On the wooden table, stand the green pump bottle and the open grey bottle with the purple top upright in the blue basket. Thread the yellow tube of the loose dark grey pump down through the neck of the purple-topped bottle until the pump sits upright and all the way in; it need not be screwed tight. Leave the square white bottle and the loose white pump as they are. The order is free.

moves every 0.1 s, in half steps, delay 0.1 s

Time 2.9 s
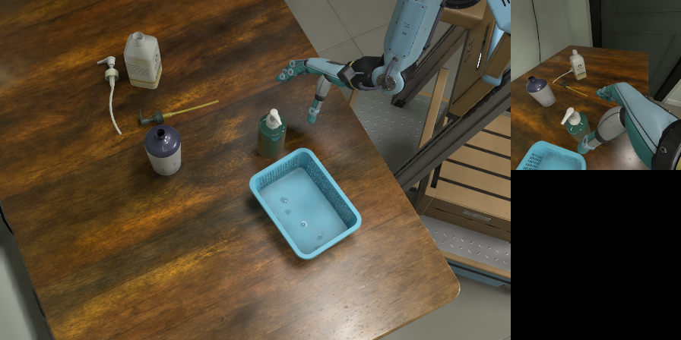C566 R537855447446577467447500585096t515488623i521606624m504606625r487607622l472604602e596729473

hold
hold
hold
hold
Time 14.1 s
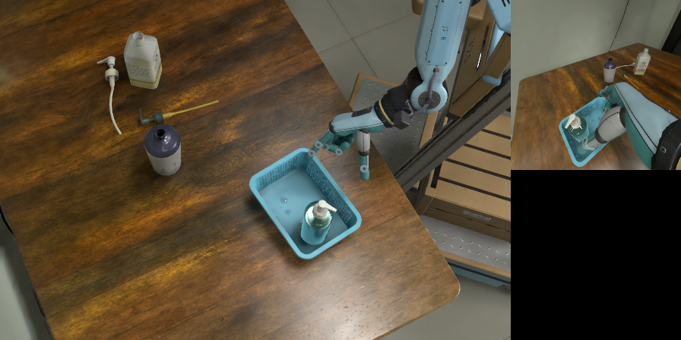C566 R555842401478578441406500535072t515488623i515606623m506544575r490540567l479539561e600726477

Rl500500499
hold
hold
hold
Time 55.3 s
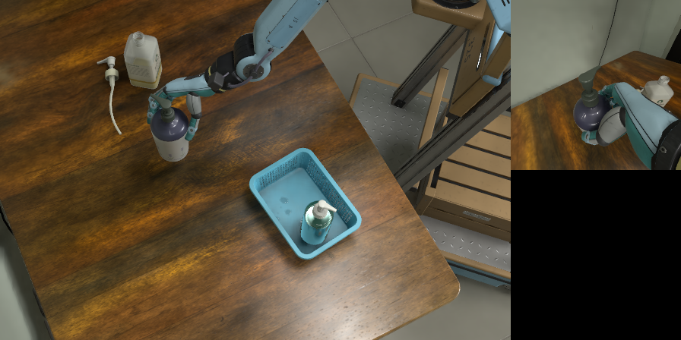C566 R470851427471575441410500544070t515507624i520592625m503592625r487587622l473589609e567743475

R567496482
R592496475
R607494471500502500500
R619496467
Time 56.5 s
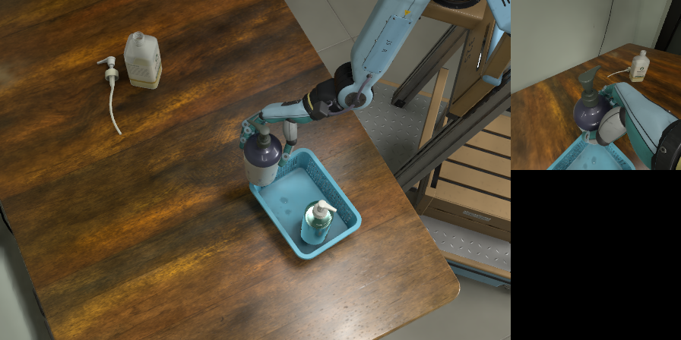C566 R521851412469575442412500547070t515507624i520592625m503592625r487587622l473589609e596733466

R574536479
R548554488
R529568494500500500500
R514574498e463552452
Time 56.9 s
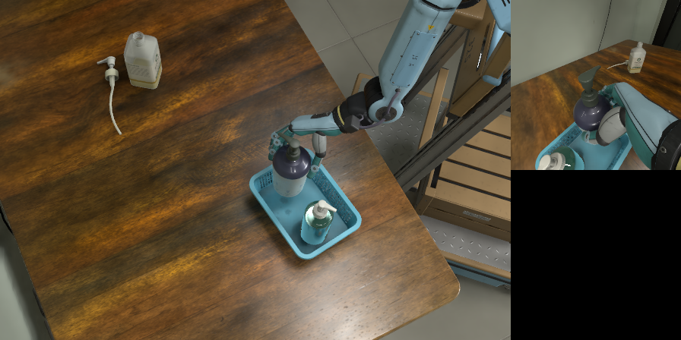C566 R535857408469576442412500548070t515507624i520592625m503592625r487587622l473589609e600735460

R504570501e459552458
R502558501e458544470
R502542501e465534480
R503526502e477522488
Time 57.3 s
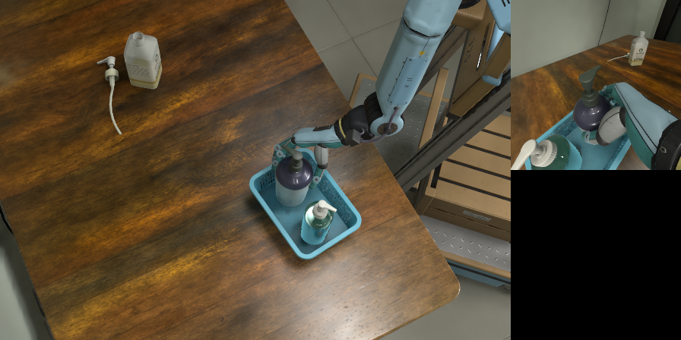C566 R536870407469576442412500548070t515507624i520592625m503592625r487587622l473589609e594743453

R503514502e487514493
Re495508497
R502500501
hold
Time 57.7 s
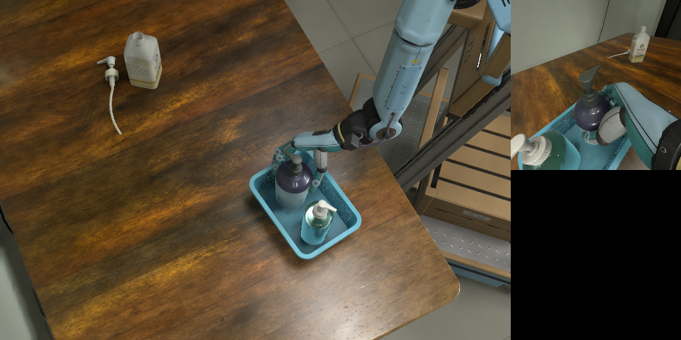C566 R536874407469576442412500548070t515507624i520592625m503592625r487587622l473589609e591746451

hold
R502498501t501512500i500493501m500496500
Rt499500500i500499500m500499500
Rt500499500i500501500m500501500r500501500l500501500
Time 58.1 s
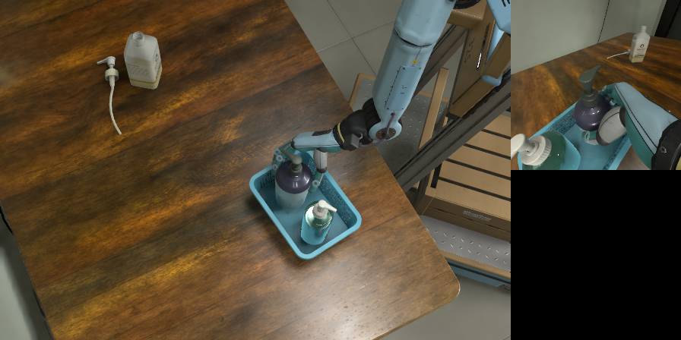C566 R536874407469576442412500548070t515507624i520592625m503592625r487587622l473589609e590747451

hold
Rt501500500i500501500m500502500r500502500l500502500
Ri500501500r500502500
Rt500496500i500505500m500505500r500506500l500504498
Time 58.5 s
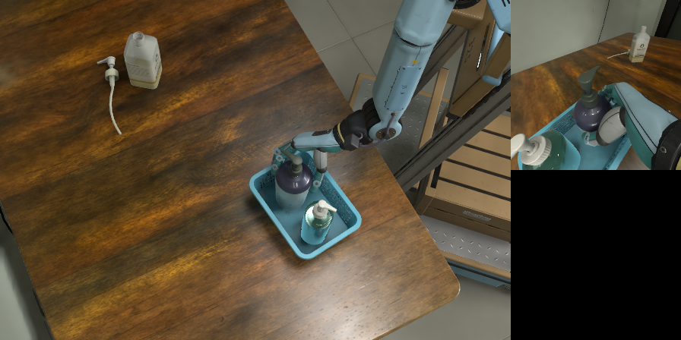C566 R536874407469576442412500548074t514504624i520593625m503593625r487588622l473591609e590747451

Rt500489500i500509500m500508500r500510500l500508497
Rt500486500i500510500m501510500r500511500l499510496
Rt501491500i500505500m501506500r500508500l499509496
Rt500498500i501500500m501502500
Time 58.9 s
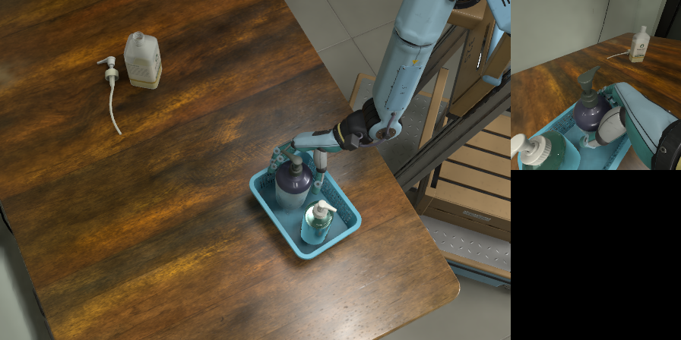C566 R536874407469576442412500548088t515497624i521601625m503600626r487596622l473594607e590746451

Ri500498501m500499500
R502494501t500498499i500502499m500502499r500505500l500504498
R504490505
R508478513m500502500
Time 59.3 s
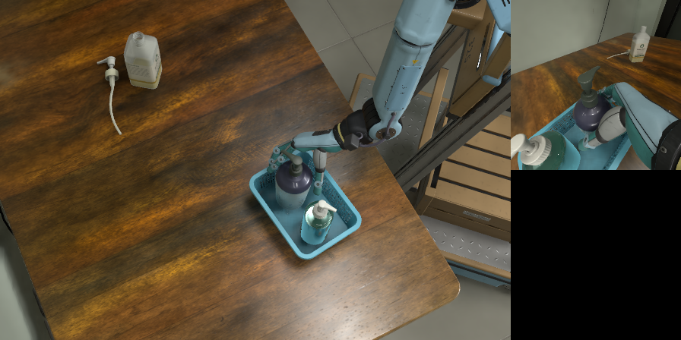C566 R536874407469576442412500548096t515492624i521603625m504604625r487603622l472601604e591746451

R514466522
R520448531
R523428541
R525412545
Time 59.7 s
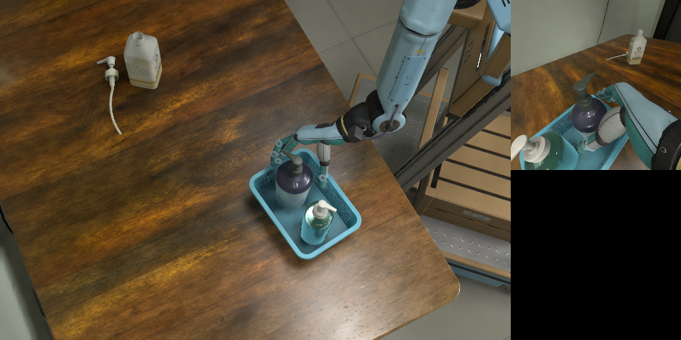C566 R538870409469576442412500547096t515489623i521601626m504606625r487606622l472604602e593742455

R525402545
R524400539
R520404534
R516420526
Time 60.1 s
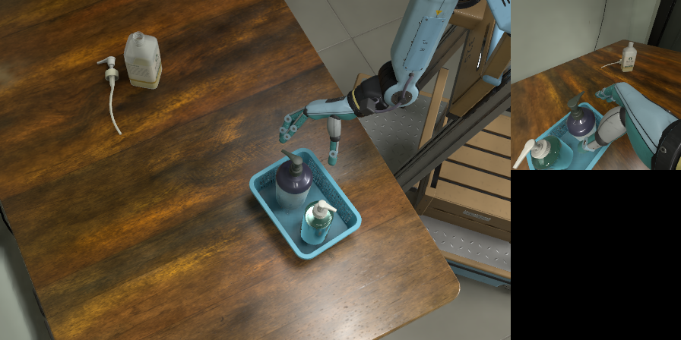C566 R542855417469575442412500548096t515489623i521601626m504606625r487606622l472604602e601729469

R510440520
R507462510
R504480505
hold
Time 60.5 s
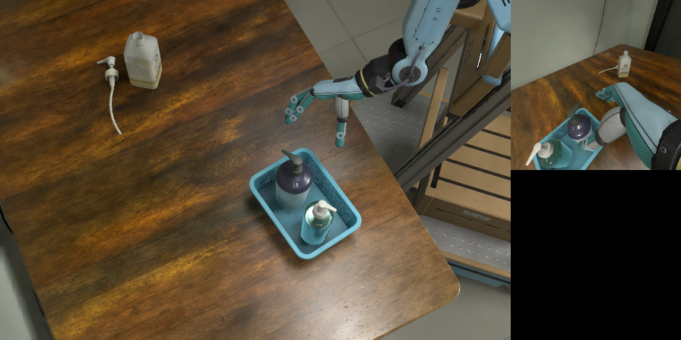C566 R544841421469575442412500548096t515489623i521601626m504606625r487606622l472604602e608722481

hold
hold
hold
hold
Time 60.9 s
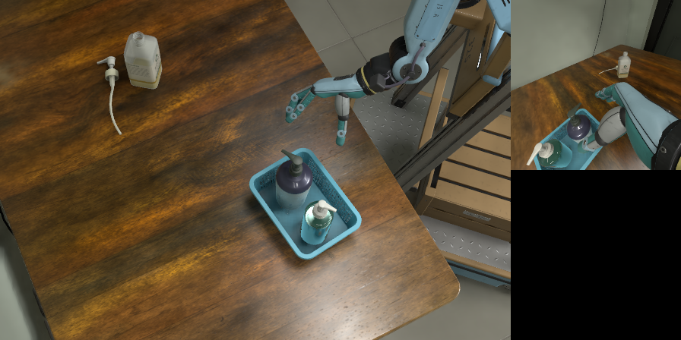C566 R544841421469576442412500548096t515489623i521601626m504606625r487606622l472604602e608722481

hold
R500500500
hold
hold
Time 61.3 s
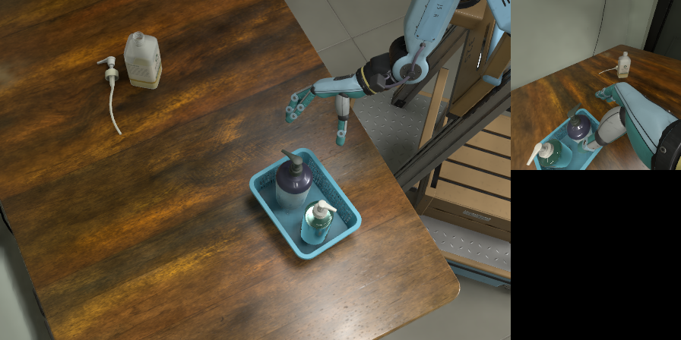C566 R544841421469576442412500548096t515489623i521601626m504606625r487606622l472604602e608722481

hold
hold
hold
hold
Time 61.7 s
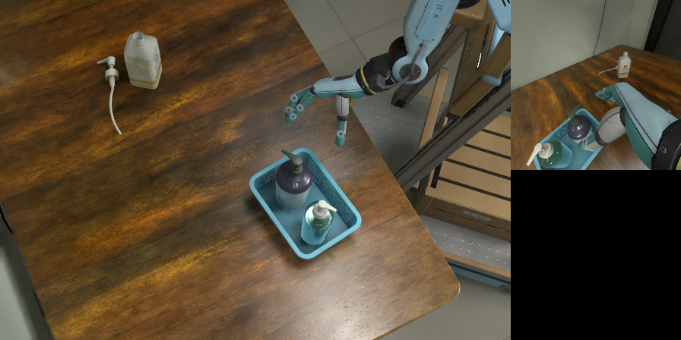C566 R544841421469576442412500548096t515489623i521601626m504606625r487606622l472604602e608722481

hold
hold
hold
hold
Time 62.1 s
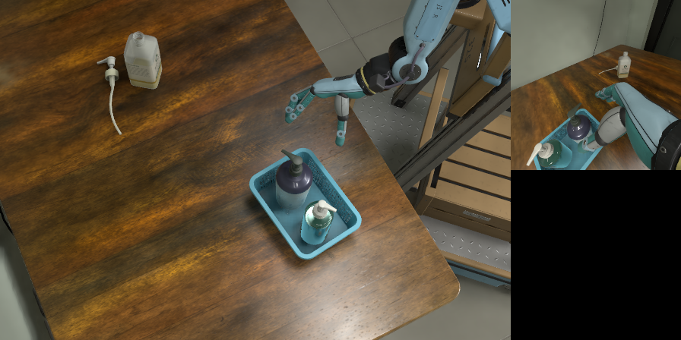C566 R544841421469576442412500548096t515489623i521601626m504606625r487606622l472604602e608722481

hold
hold
hold
hold
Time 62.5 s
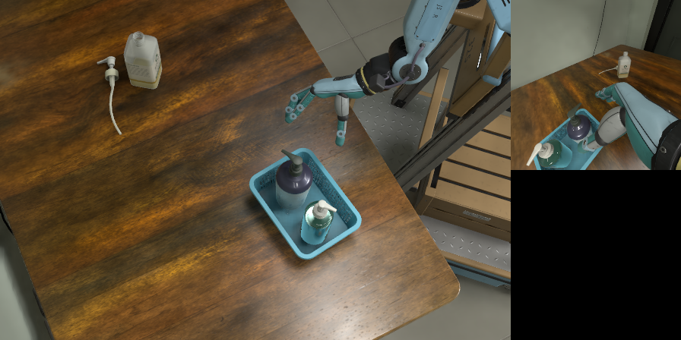C566 R544841421469576442412500548096t515489623i521601626m504606625r487606622l472604602e608722481

hold
hold
hold
hold
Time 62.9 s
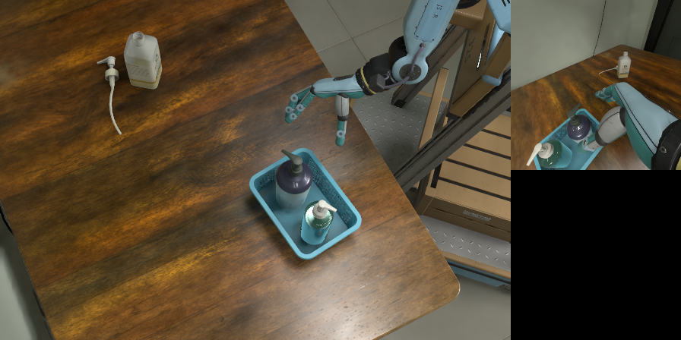C566 R544841421469576442412500548096t515489623i521601626m504606625r487606622l472604602e608722481

done
